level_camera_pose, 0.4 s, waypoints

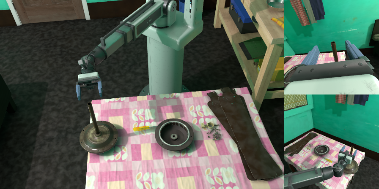R -287 956 887, 17 0 -99, -99 0 -17, 86. Camera 1252, -4 74 68, 100 5 0
R428739472517500401401500483086

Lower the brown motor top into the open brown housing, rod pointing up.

R431741456549500413413500451055
